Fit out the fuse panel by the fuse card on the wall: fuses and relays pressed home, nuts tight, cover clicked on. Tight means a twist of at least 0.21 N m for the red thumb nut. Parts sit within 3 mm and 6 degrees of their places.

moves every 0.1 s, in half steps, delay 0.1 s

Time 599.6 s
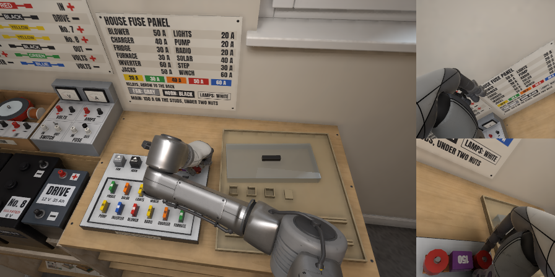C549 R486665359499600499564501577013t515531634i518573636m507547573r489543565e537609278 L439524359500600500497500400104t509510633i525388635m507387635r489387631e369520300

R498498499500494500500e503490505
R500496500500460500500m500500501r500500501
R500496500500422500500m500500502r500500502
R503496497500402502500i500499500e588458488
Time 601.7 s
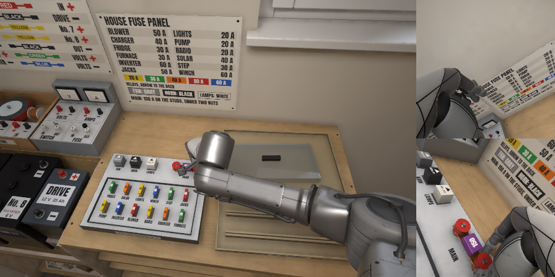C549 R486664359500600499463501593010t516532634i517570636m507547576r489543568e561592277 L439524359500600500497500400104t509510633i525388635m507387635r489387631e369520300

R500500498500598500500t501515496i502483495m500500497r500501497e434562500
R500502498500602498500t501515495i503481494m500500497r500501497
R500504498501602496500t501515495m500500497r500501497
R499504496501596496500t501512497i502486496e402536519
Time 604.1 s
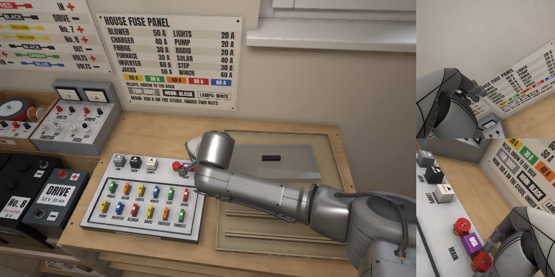C549 R486664359501600499459501591018t515527634i517575635m507548579r489543571e561591277 L439524359500600500497500400104t509510633i525388635m507387635r489387631e369520300

Rt501505500i500496500
hold
Rt501504500
Rt501504500i500496500
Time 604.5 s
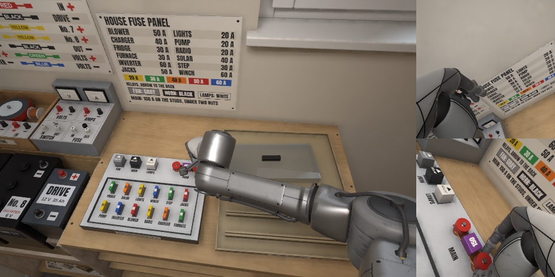C549 R486664359500600499459501591012t515531634i517572635m507547580r489543571e561591277 L439524359500600500497500400104t509510633i525388635m507387635r489387631e369520300

Rt500501500i500499500
Rt500506498i500494498m500500499r500500499
Rt501513496i502488496m500500497r500500497
R499498496502506500500t501517495i502484495m500500496
R497498497500540500500t501516495r500500497
R497500497500578500500t501516495m500500497r500500497
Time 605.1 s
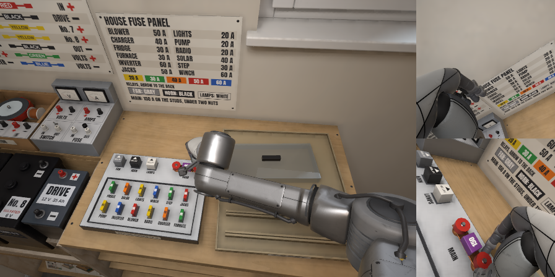C549 R486664359500600499463501593009t516533634i517570635m507547576r489543568e561591277 L439524359500600500497500400104t509510633i525388635m507387635r489387631e369520300

R497500497500598500500t501515495m500500497r500500497e434564500
R497500497501602498500t501515496m500500497r500501497
R498502499501602498500t501515496m500500497r500501497
R498502499500596498500t501511497i502488497r500500498e400536519
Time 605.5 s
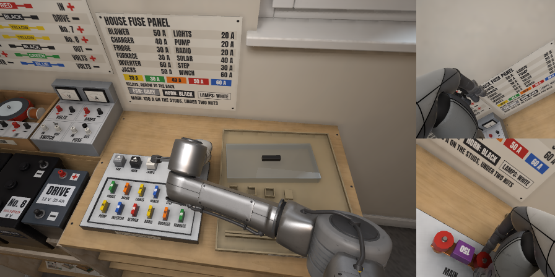C549 R486665359499600499531501595009t516533634i516570635m507547573r489544565e550604276 L439524359500600500497500400104t509510633i525388635m507387635r489387631e369520300

R499502496499562496500t500504499i500497499m500500501r500499501
R499502496499524496500t500500499i500501500
Ri500501500
Rt500499500i500501500r500500501
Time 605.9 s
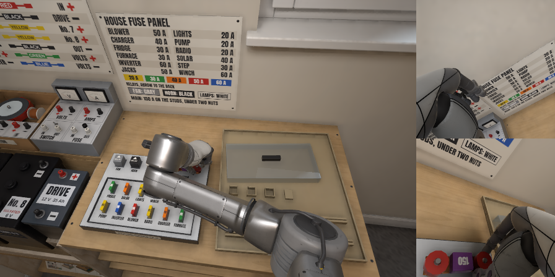C549 R486665359499600499564501577011t516532634i516571635m507547573r489543565e537609278 L439524359500600500497500400104t509510633i525388635m507387635r489387631e369520300

Ri500501500
R500498498500494500500t500498500i500502500
R500498498500458500500
R500496498500422500500m500500501e574470492
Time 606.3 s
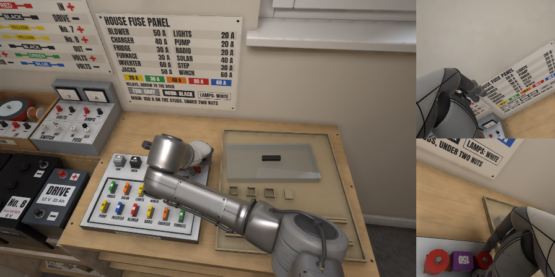C549 R486665359499600499559501580013t515531634i517573635m507547573r489543565e537609278 L439524359500600500497500400104t509510633i525388635m507387635r489387631e369520300

R503494497500402500500t500498500m500500502r500500501
R503494497500398502500m500500503r500500502e583448493
R501494498501398504500t500498500m500500504r500500504
R500494498499404504500t500498501m500500502r500500504
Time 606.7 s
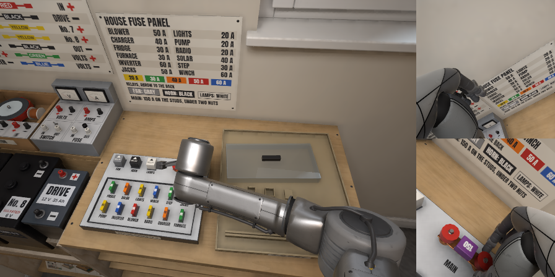C549 R486665359502600499494501600015t515529633i517574635m507547576r489543567e553601276 L439524359500600500497500400104t509510633i525388635m507387635r489387631e369520300

R500494498501440504500m500500502r500500503
R502494500500478502500m500500502r500500502
hold
Rt500502500m499501502
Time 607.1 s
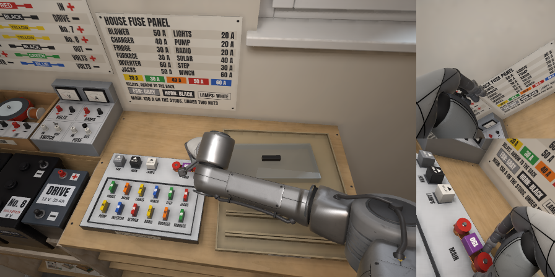C549 R486664359501600499459501591017t515527634i517574635m507546579r489543571e561592277 L439524359500600500497500400104t509510633i525388635m507387635r489387631e369520300

R499498496500500502500t501505500i500497500
Rt501505500
Rt501505500
Rt500501500i499501500
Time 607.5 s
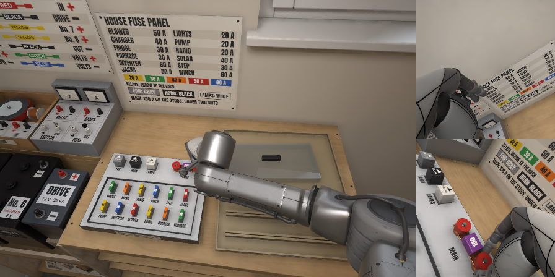C549 R486664358500600499459501591013t515531635i517573635m506547580r489543571e561592277 L439524359500600500497500400104t509510633i525388635m507387635r489387631e369520300

R500498498t500505498i500495499m500500499
Rt501512496i501488497m500500497r500500497
Rt501517495i502484496
R500498498500506500500t501516496m500500497r500500497
R500500498500540500500t501516496i502485496m500500497r500500497e477528498
R500500498500578498500t500511497i501490498m500500497r500500497
R497502497500598498500t500509497i501492498m500500497r500500497
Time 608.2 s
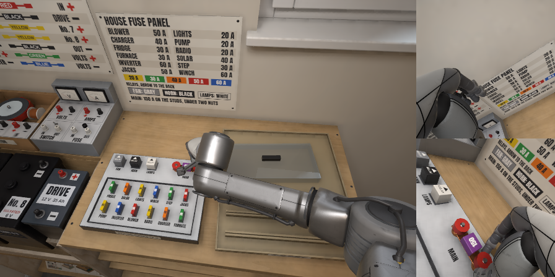C549 R486664359500600499469501595010t516533634i517571635m506547576r489543567e560594276 L439524359500600500497500400104t509510633i525388635m507387635r489387631e369520300

R497502497500602498500t500510497i501490498m500500497r500501497e418558508
R498502499501604498500t501512497i502488497m500500497r500501497
R497502497501596498500t501510498i501490498r500500498e400534519
R497502497500562498500t500504499i500498499m500500501r500499501
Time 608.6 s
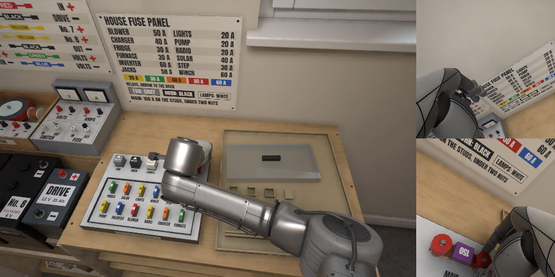C549 R486665359498600499540502591010t516533634i517571635m507547572r489544563e545606276 L439524359500600500497500400104t509510633i525388635m507387635r489387631e369520300

Rt500500499i499501500m500500502r500499502
R499502496t500499500i500501500
Rt500499500i500501500
Rt500499500i500501500
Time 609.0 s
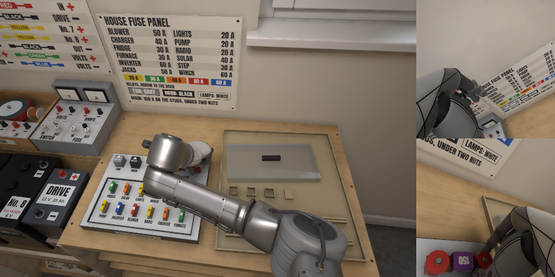C549 R486665359499600499564502577012t516532633i517573635m507547573r489543564e537609278 L439524359500600500497500400104t509510633i525388635m507387635r489387631e369520300

Rt500499500i500502500
Rt500499500
R500498498500494500500i500501500
R501496498500460500500t500497500m500500503r500500503
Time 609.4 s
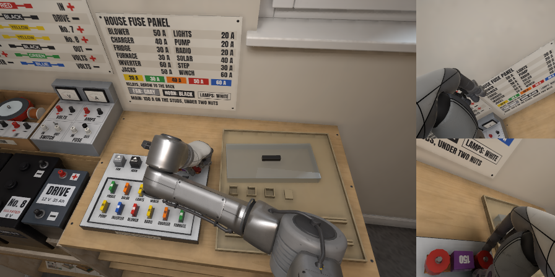C549 R486665359499600499563502577014t515531634i517575635m507547573r489543565e536609278 L439524359500600500497500400104t509510633i525388635m507387635r489387631e369520300

R501496498500422500500t499496500i499499500m500500505r500500505e576472491
R503496497500402500500i500499500m500500502
R503494497500398502500i500499500m500500502r500500503e583448493
R501492498501396504500m500500502r500500502
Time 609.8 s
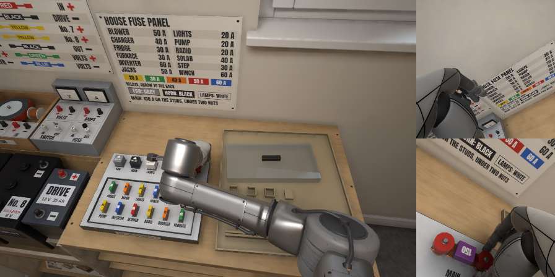C549 R486665359501600498522502598017t515528634i516575635m507547577r489543569e549604276 L439524359500600500497500400104t509510633i525388635m507387635r489387631e369520300

R500492498501404504500
R500494500501440504500m500500502
Rm500500502
R500496498500496502500
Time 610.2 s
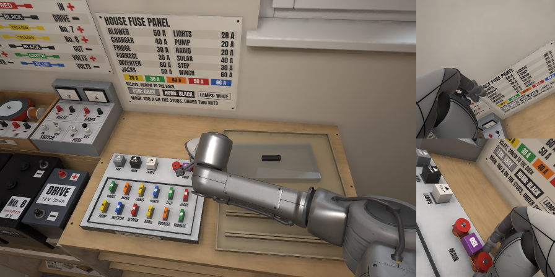C549 R486665359501600499460501592017t515527634i517575635m507547579r489543571e560593277 L439524359500600500497500400104t509510633i525388635m507387635r489387631e369520300

hold
hold
hold
Ri500499500
Rt501503501i500496500
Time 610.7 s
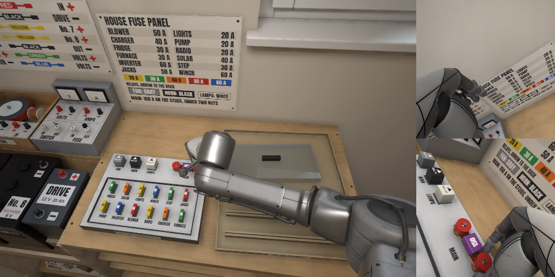C549 R486664359500600499459501591017t515527634i517575635m507547580r489543571e561592276 L439524359500600500497500400104t509510633i525388635m507387635r489387631e369520300

hold
Rt501504500i500495500
Rt501505500i500495500
Rt501505500i499500500
Rt500503499i500496499
Rt500509497i501489497m500500498r500501498
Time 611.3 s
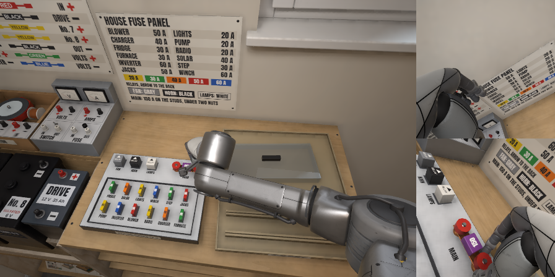C549 R486664358500600499459501591012t515531635i516572636m507547580r489543571e561592276 L439524359500600500497500400104t509510633i525388635m507387635r489387631e369520300

Rt501515495i502482495m500500496r500500497
Rt501516495i503482494r500500497
R500498498500506500500t501517495i503482494m500500497r500500497
R501500496500540500500t501517495m500500497r500500497e479526497
R499500496500578500500t501517495i502483495m500500497r500500497
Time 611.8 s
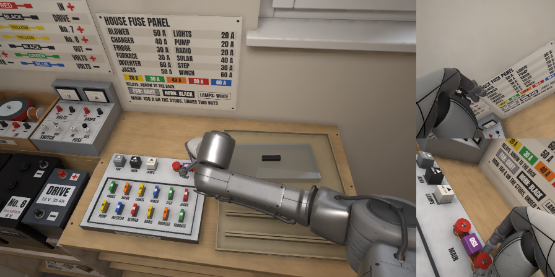C549 R486664359500600499460501592010t516532634i517570635m507547576r489543567e561593276 L439524359500600500497500400104t509510633i525388635m507387635r489387631e369520300

R499502496500598500500t501516495m500500497r500501497
R500502498500602498500t501516495m500500497r500501497e418558510
R500502498500604498500t501516495m500500497r500501497
R499504496500596498500t500512497i502487496
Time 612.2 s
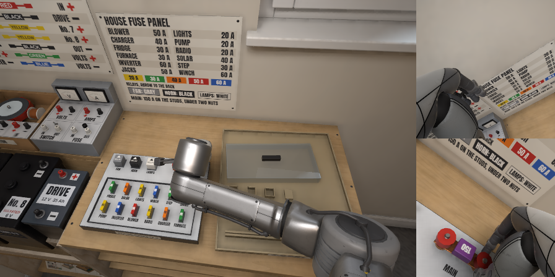C549 R486665359498600499522502597010t516533634i516570635m507547572r489544563e550604276 L439524359500600500497500400104t509510633i525388635m507387635r489387631e369520300

R501504496499562496500t500505499i501496499m500500501r500500501e429518514
Rt500501500i500501500m500500502
R501502496t500499500i500501500
Ri500501500
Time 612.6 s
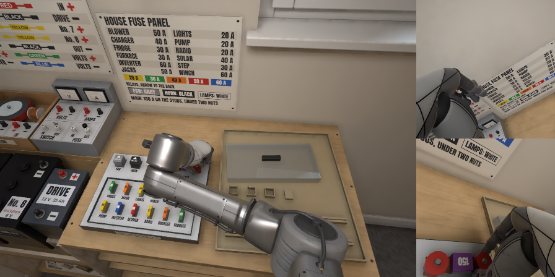C549 R486665360499600499563501577011t515532634i517571635m507547572r489544563e537609278 L439524359500600500497500400104t509510633i525388635m507387635r489387631e369520300

Rt500499500i500501500
Rt500497500i500502500
Ri500503500
Ri500502500
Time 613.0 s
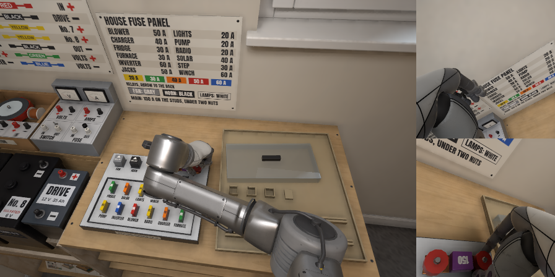C549 R486665359499600499563501577014t515530634i517573636m507547573r489544563e537609278 L439524359500600500497500400104t509510633i525388635m507387635r489387631e369520300

Rt500499500m500500504r500499504
R500498498500494500500t500499500i500499500m500500505r500499506
R500498498500460500500m500500506r500499506
R500496498500422500500t500499500m500500502r500500504e574470492
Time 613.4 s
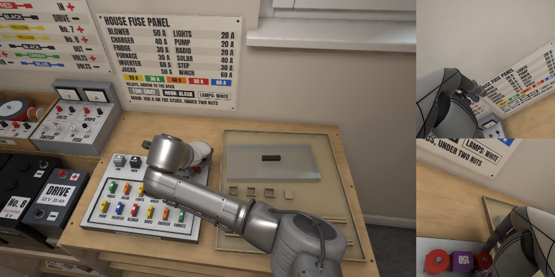C549 R486665359500600499562501578017t515528634i517575636m507547576r489543567e537609278 L439524359500600500497500400104t509510633i525388635m507387635r489387631e369520300

R503494497500402502500m500500502
R503494497500398502500m500500502
R501494498500398502500e570438499
R500494498501406504500
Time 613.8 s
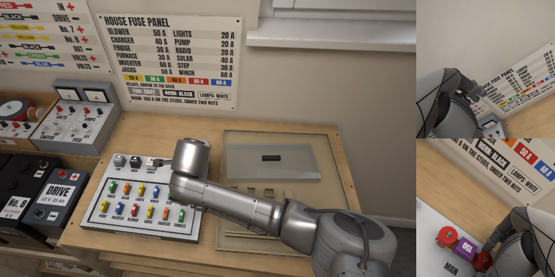C549 R486665359501600499503501600017t515527634i517574636m507547579r489543571e553601276 L439524359500600500497500400104t509510633i525388635m507387635r489387631e369520300

R502494500501440504500
R502496500499476504500
R500496498
Rt500501500i499498500
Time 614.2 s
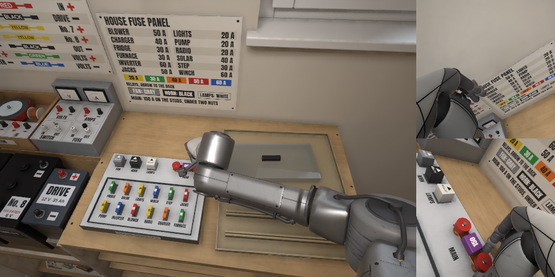C549 R486665359501600499458501591017t515527634i517574636m507547580r489543571e561592277 L439524359500600500497500400104t509510633i525388635m507387635r489387631e369520300

Rt501504500i500495500
Ri500495500
Rt500504500i500494500
Rt501503500i500499499
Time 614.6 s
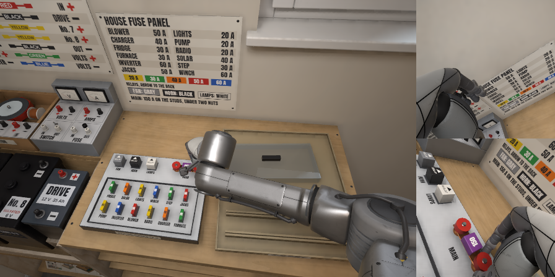C549 R486664359500600499458501591013t515530634i516572636m507547580r489543571e561592277 L439524359500600500497500400104t509510633i525388635m507387635r489387631e369520300

Rt501503500
Rt500503499i501493498
Rt501509498i502486497m500500497r500500498
Rt501514496i503480495r500500497
Rt501515495i503480494m500500496r500500497
R499498496500508500500t501515495m500500497r500500497
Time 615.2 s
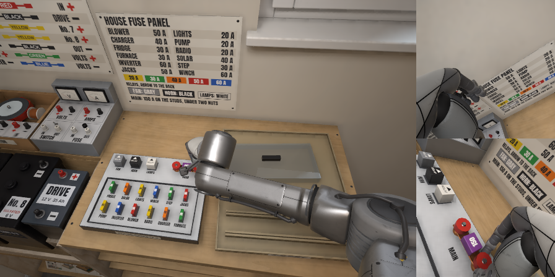C549 R486665359500600499458501591010t516532634i517569636m507547578r489543569e561592277 L439524359500600500497500400104t509510633i525388635m507387635r489387631e369520300

R499498496500542498500t501515495i503482494m500500497r500500497
R499500496500578498500t501515495m500500497r500500497e455556495
R499500496502596500500t501515495m500500497r500501497
R497502497502602500500t501515496m500500497r500501497
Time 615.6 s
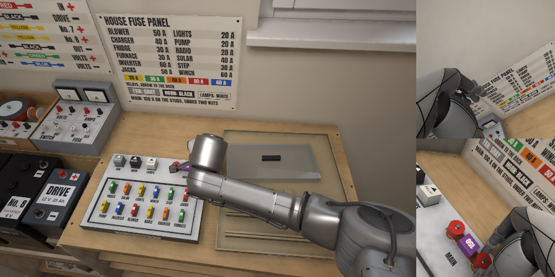C549 R486665359500600498486502599009t516533633i517569636m507547574r489543565e557598276 L439524359500600500497500400104t509510633i525388635m507387635r489387631e369520300

R497502495500604498500t501515496m500500497r500501497e403546516
R497502495499596496500t501512497i501487496
R497502495499560496500t500504499i500495499m500500501r500500501
R499502494500524498500t500499500i500501500
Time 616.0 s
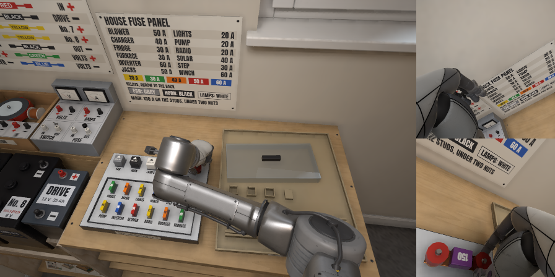C549 R486665360498600499555501583009t516532634i517569635m507547571r489545562e540608277 L439524359500600500497500400104t509510633i525388635m507387635r489387631e369520300

hold
Rt500499500i501500500
Rt500499500i501500500
Rt499497500i500502500
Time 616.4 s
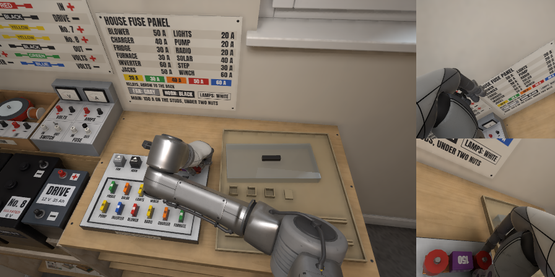C549 R486665359499600499563501577012t515531634i517572636m507547572r489545563e537609278 L439524359500600500497500400104t509510633i525388635m507387635r489387631e369520300

hold
Rt500498500
R500496498
R500496498500494500500
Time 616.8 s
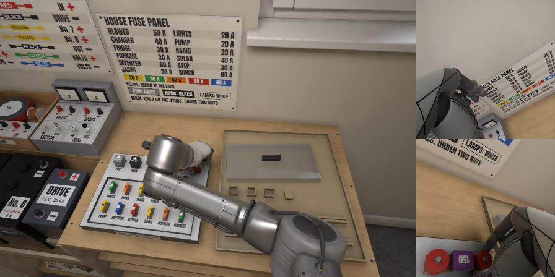C549 R486665359499600499563501577015t515529634i517574636m507547572r489545563e537609278 L439524359500600500497500400104t509510633i525388635m507387635r489387631e369520300

R500496498500460500500i500501500m500500503r500499503
R500496498500422500500t500499500e574468492
R501496498500402500500m500500503
R503494497500398502500r500500502
